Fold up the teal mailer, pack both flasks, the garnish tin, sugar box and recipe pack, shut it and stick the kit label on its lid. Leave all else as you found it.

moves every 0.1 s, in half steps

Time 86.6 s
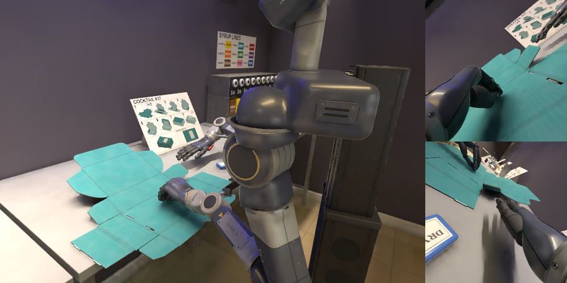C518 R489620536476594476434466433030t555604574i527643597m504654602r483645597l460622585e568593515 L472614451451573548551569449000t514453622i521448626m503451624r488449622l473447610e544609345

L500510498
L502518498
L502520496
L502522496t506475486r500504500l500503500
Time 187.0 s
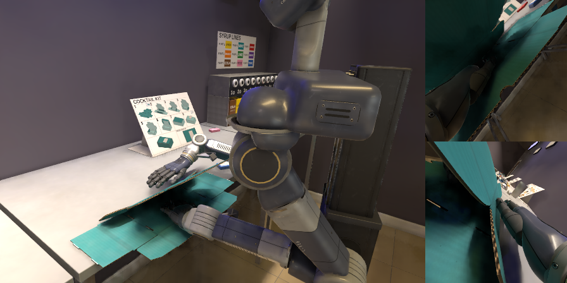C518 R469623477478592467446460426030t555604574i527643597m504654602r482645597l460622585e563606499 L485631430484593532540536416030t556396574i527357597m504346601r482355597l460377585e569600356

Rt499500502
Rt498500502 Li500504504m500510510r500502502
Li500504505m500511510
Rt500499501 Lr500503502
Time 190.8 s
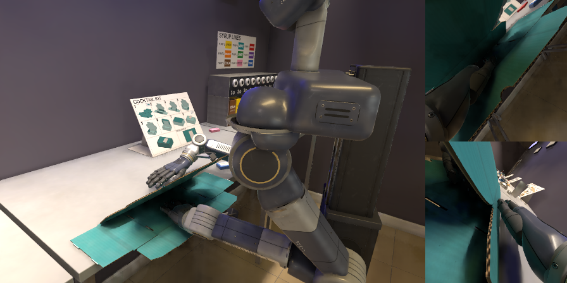C518 R468623477478592467446460426028t551605574i527643597m504654602r482645597l460622585e563605499 L485630430484593532540536416029t556396574i527357597m504347602r482355598l460377585e569600356

Lr500500499
Rt505498500
Rt504499500 Lr500501501
Lr500502502
Rt503499500 Lm499511511
Rt502499501
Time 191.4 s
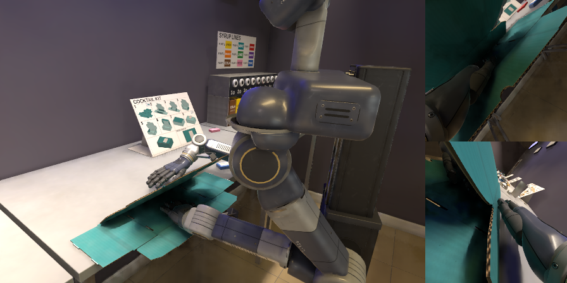C518 R468623477478592467446460426028t551605574i527643597m504654602r482645597l460622585e563605499 L485631430484593532540536416029t556396574i526357597m504347602r482355597l460377585e569600356

Rt502499501 Li500502503r500502502
Rt501499501 Lr500502503
hold
Li500501502
Rt501499501 Li500502502r501502502
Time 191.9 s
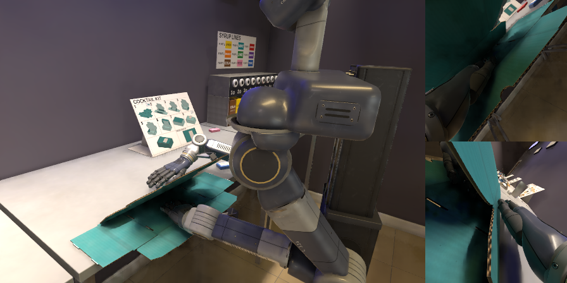C518 R468623477477592467446460426028t550605574i527643597m504654602r482645597l460622585e563605499 L485630430484593532540536416030t556396574i527356597m504347602r482355598l460377585e569600356

Rt501500501 Li500503504m500511511
Li500505506
Li500501501
Rt501499500 Li500501500
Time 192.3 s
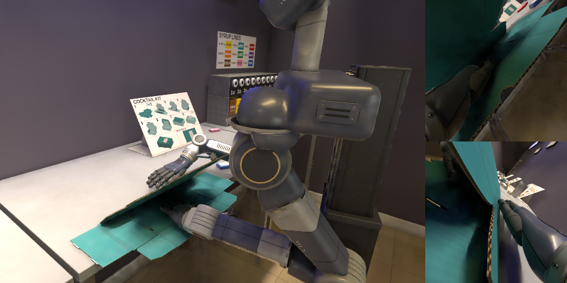C518 R468623477477592467446460426027t550606575i527643597m504654602r482645597l460622585e563605499 L485630430484593532540536416029t556396574i527357598m504347602r482356598l460377585e569600356

Rt500499500
Rt502499500 Li500501500
Li500501499
Li500501499m500510510r500501501
Rt502499501 Li500501499
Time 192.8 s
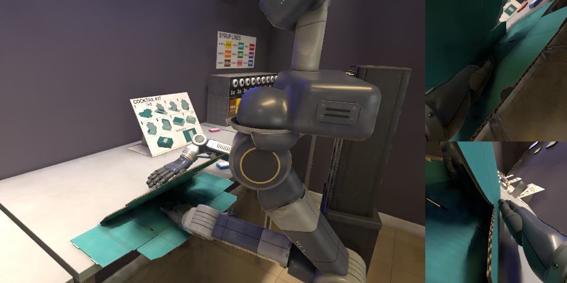C518 R468623477477592467446460426028t549606574i527643597m504654602r482645597l460622585e563606499 L485630430484593532540536416029t556396574i527357598m505347602r482355598l460377585e569600356

L502514496i500501498
hold
Li500502499
Li500498496m499510511
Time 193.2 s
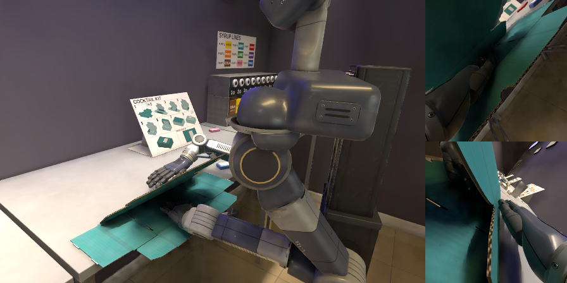C518 R468623477477592467446460426028t549606574i527643597m504654602r482645597l460622585e563605499 L485630430484593532540536416029t556396574i527358595m505346602r482355597l460377585e569600356

Li500499499
Li500498500m499510511
Li500499501m499510510
R496500500 Li500501502
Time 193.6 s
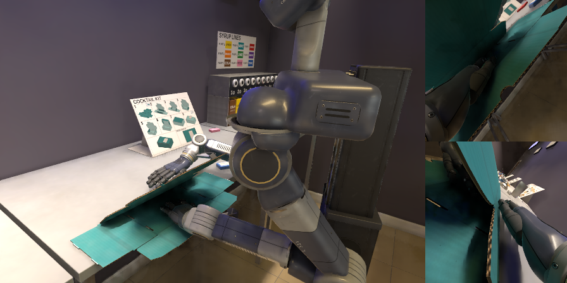C518 R468623477477592467446460426028t549606574i527643597m504654602r482645597l460622585e563605499 L485631430484593532540536416031t556396574i527355595m504346602r482355597l460377585e569600356

R492496503 Li500502502
R487490509500500502500t502499500 L502514496i500501502m499509509
R480486514500500504500e490486521 Li500499500m500510510
R476486516498500504500 Li500500501
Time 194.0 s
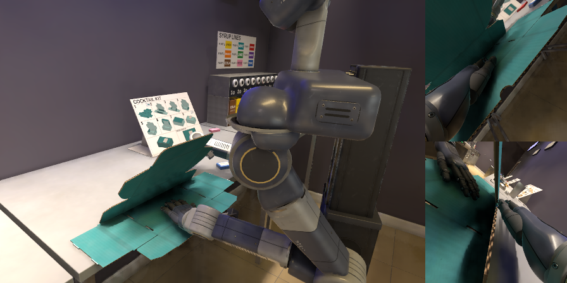C518 R465621479476591467447459426028t550605574i527643597m504654602r482645597l460622585e561604502 L485631430484594532540535416031t556396574i527355595m504346601r482355597l460377585e569600356

R474490515498500504500t501500500 Li500501502r500502503
R474494515498502504500 Li500501500m500511511
R472498517498502504500t499501500 L502514496
R472502519498500504500t502500500 Li500501501
